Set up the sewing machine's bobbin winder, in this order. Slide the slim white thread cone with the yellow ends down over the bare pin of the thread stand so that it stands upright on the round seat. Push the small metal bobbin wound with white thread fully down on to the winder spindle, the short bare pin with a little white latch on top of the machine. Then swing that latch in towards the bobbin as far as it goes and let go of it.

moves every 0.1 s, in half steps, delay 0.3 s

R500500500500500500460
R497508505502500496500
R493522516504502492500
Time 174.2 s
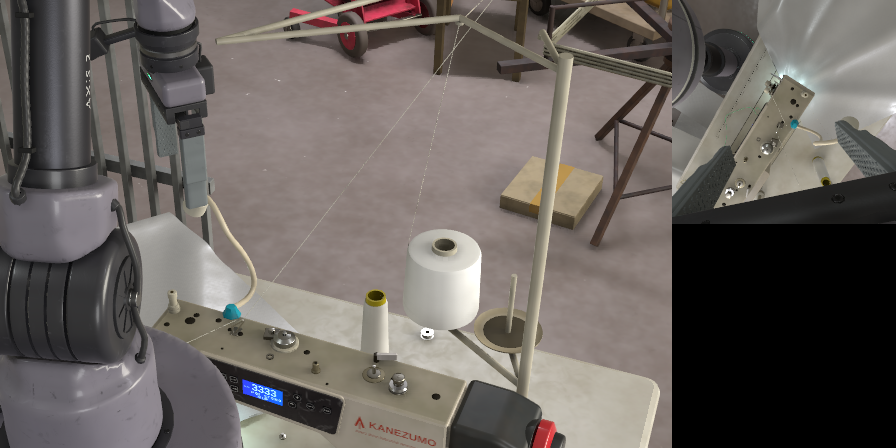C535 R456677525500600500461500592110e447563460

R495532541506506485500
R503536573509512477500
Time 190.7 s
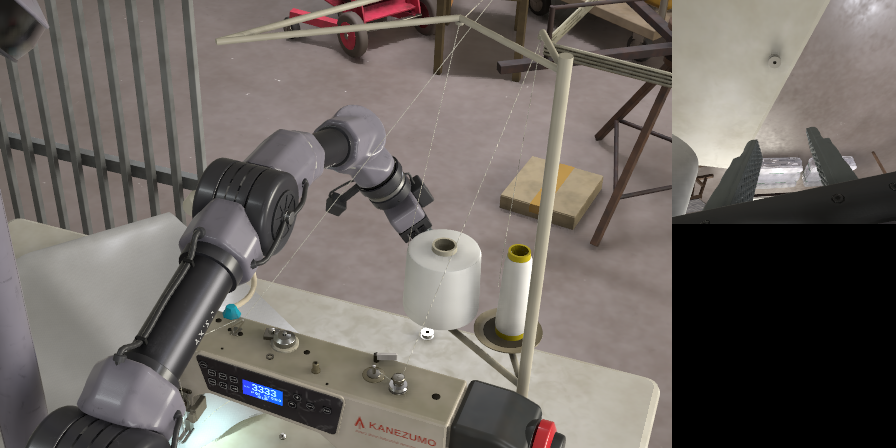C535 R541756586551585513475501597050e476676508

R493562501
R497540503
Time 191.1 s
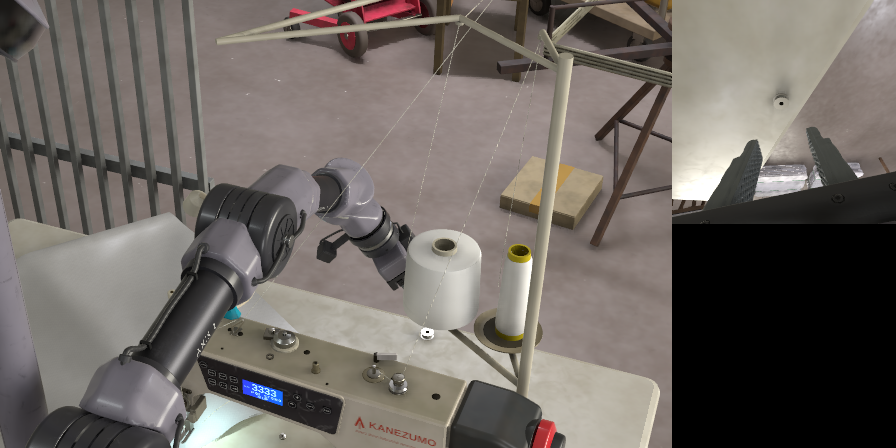C535 R538777586552585512477500597050e476686510

hold
R500500500
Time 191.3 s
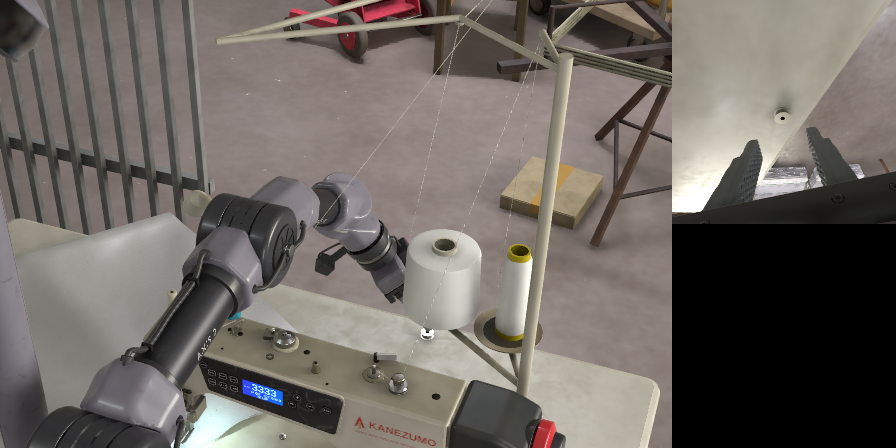C535 R538782586552585512477500597050e476690511

hold
R500502500
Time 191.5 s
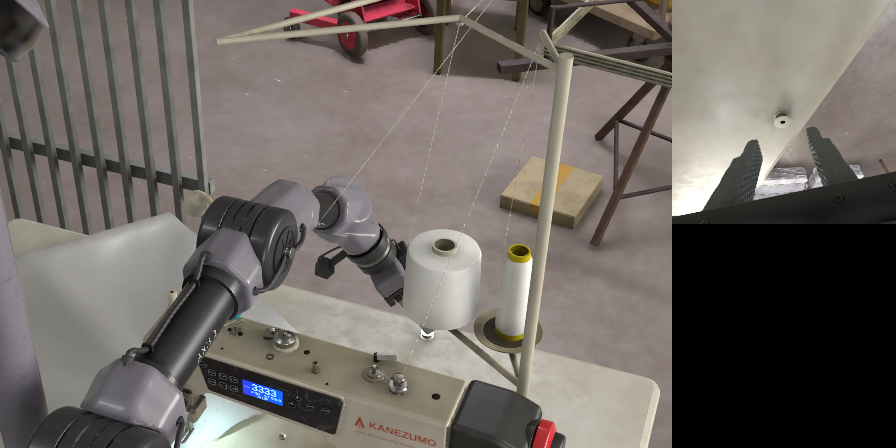C535 R538783586552585512477500597050e476690511

R504508502
R508518504
R511528504
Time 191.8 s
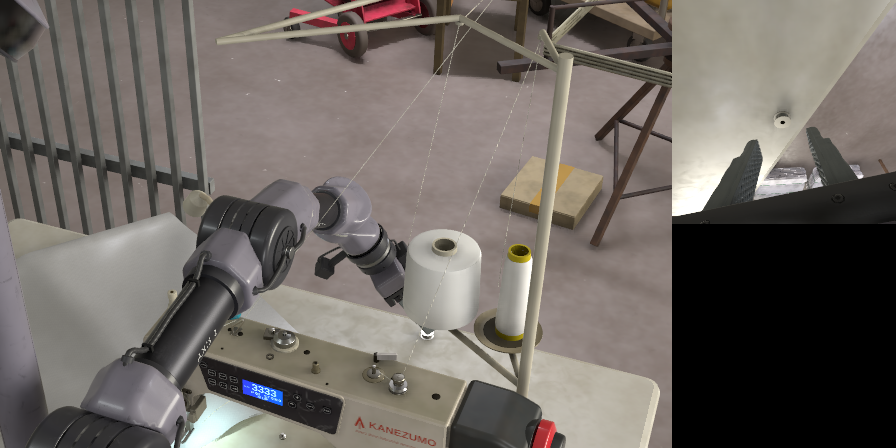C535 R538783586551585513476500597050e476690511

R512534505
R508530504
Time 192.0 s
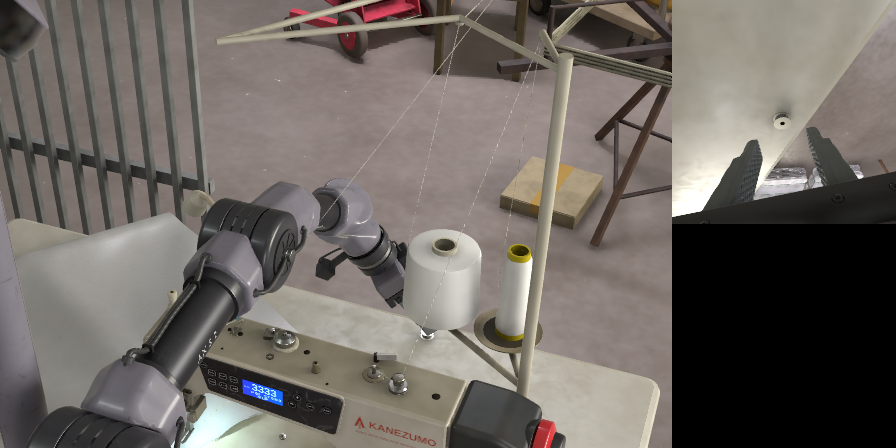C535 R538784586551585512477500597050e476691511

R504522502
R501510502
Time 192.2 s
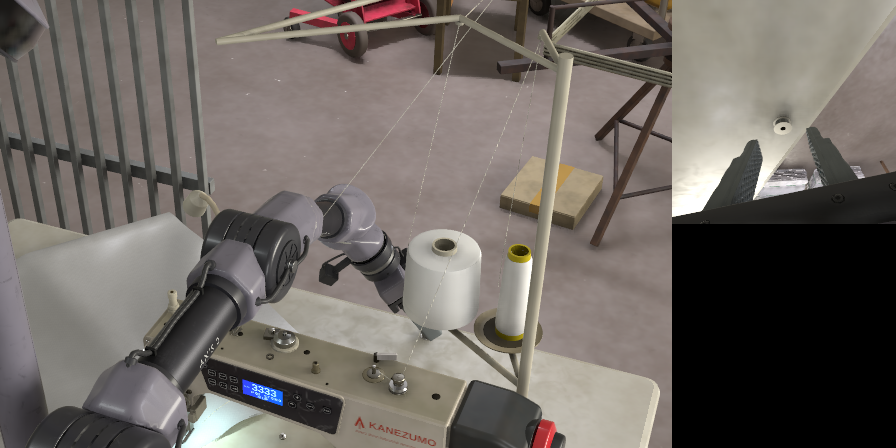C535 R540787586551585512477500597050e476695511

R500504503
hold
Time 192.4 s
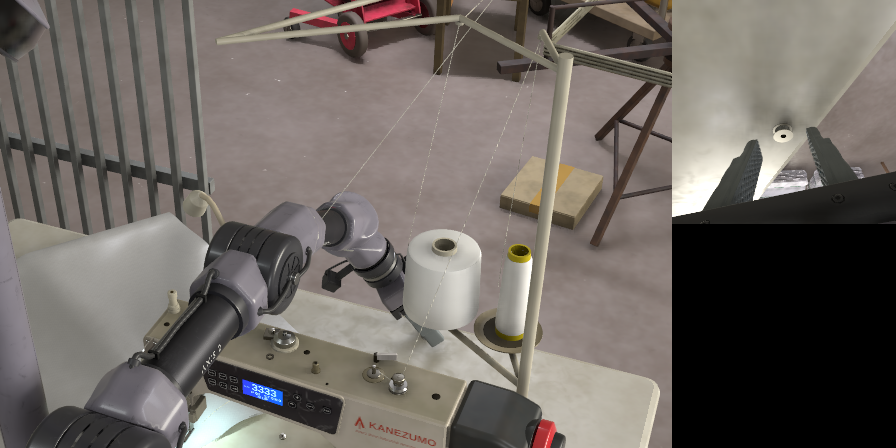C535 R540791587551585512477500597050e477700511

hold
R500500500
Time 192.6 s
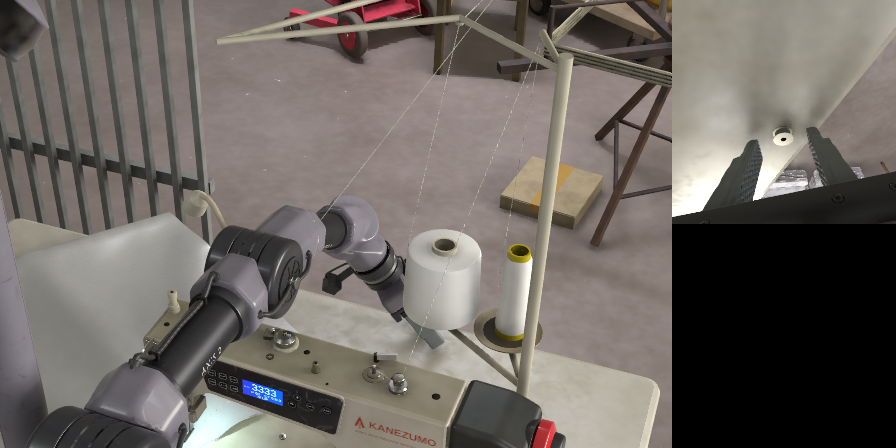C535 R540791587551585512477500597050e477701511

hold
R500500500500500500460
R500500500500500500460
R500500500500500500460
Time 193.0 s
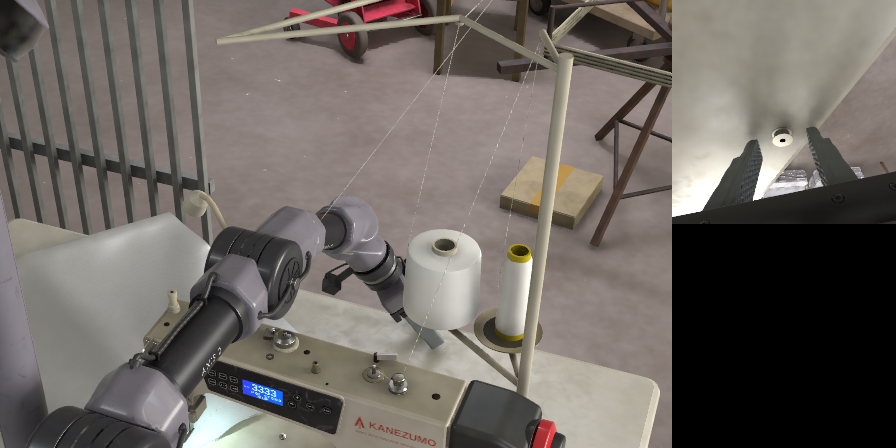C535 R540792587551585513476500597050e477702511

hold
R500500500500500500466
hold
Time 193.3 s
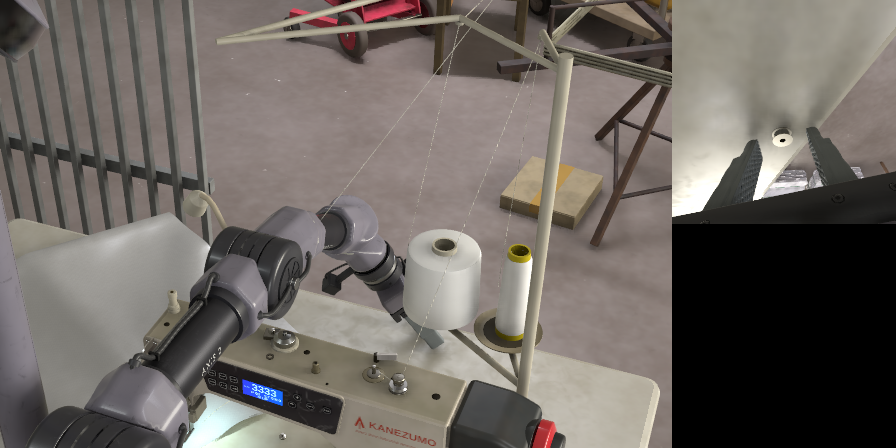C535 R540792587551585513476500597045e477702511

hold
hold
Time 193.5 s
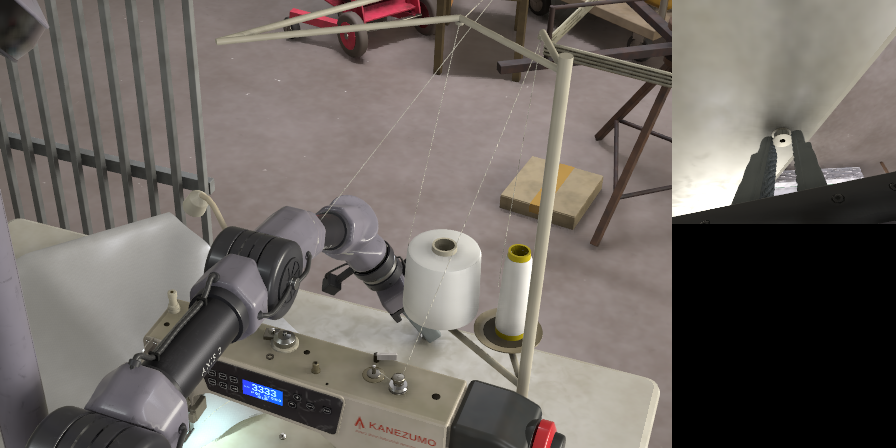C535 R540792587551585513476500597019e477702511

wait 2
R499488498500502500500
R495472497500504500500
R481454490498512504500
R469442482497522505500
